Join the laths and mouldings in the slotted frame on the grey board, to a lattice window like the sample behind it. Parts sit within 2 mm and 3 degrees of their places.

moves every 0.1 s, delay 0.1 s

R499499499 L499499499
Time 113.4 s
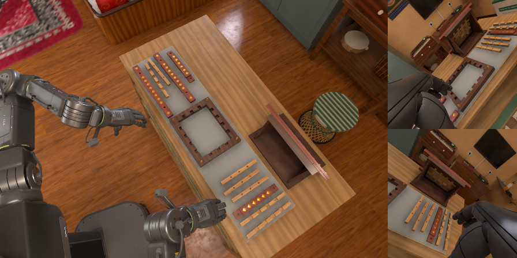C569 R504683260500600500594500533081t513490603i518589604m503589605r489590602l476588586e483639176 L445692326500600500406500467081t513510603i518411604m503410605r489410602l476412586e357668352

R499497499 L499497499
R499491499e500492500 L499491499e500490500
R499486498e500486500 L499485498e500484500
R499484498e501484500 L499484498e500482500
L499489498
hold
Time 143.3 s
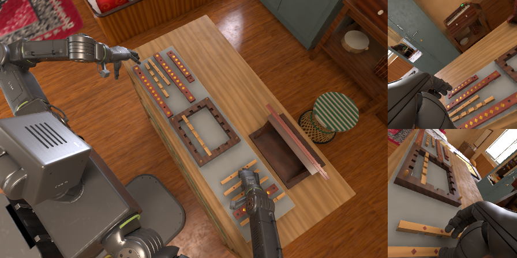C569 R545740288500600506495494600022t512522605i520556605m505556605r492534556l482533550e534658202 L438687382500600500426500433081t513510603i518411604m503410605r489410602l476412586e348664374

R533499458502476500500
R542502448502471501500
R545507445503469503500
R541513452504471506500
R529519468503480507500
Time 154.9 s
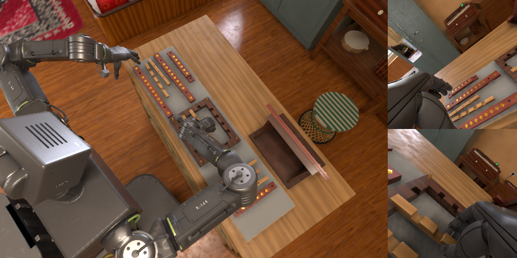C569 R509750348495600506581500558011t512526605i518550604m504550603r492534556l482533550e529672275 L438687382500600500426500433081t513510603i518411604m503410605r489410602l476412586e348664374

R498501497501503501500
R499501497500502502500
R501501498499500503500
R501501498
hold
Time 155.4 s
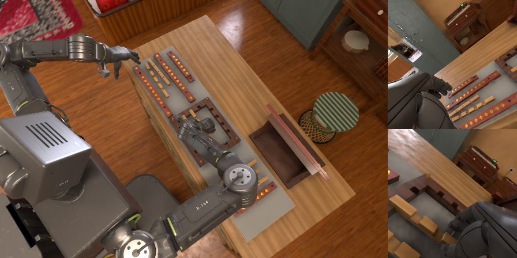C569 R509750348493599508583502555011t512527605i519550604m504550603r492534556l482533550e530673274 L438687383500600500426500433081t513510603i518411604m503410605r489410602l476412586e348664374

hold
hold
R500502498501500500500
R499504498502500500500
R499505498503500500500
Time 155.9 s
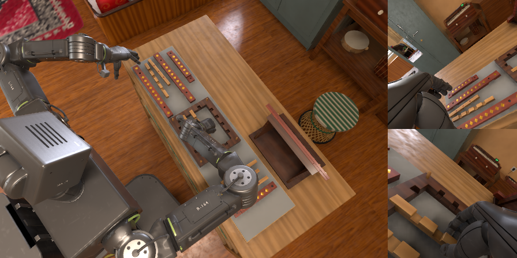C569 R509751348492599507583503556011t512527605i519550604m504550603r492534556l482533550e530673274 L438687383500600500426500433081t513510603i518411604m503410605r489410602l476412586e348664374

R500504498
R500503498
R500501498501500501500
hold
hold
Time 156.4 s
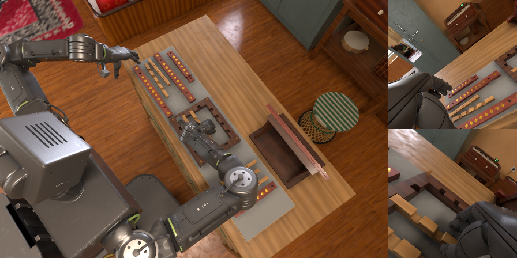C569 R509752348491599510583502556011t512527605i519550604m504550603r492534556l482533550e530675273 L438687383500600500426500433081t513510603i518411604m503410605r489410602l476412586e348664374

hold
hold
Li501500500r500507501l500501501
Lm501500500r500532497l501517506
Li502500500m502500500r501553476l505544499
Lr502547460l506553476
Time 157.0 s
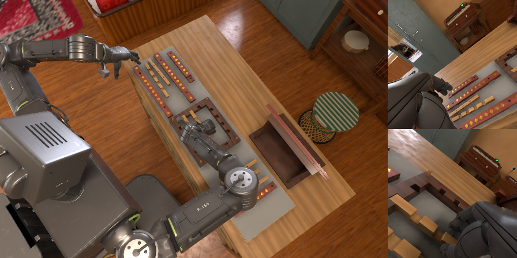C569 R509752348491599510583502556011t512527605i519550604m504550603r492534556l482533550e530675273 L438687383500600500426500433081t513510603i519411604m504410605r489431602l477422590e348664374

Lr501524458l504536460
hold
Lr500500493
Lr501500498l501500498
Rt500502500i500498500m500499500 Lr501500499l501500498
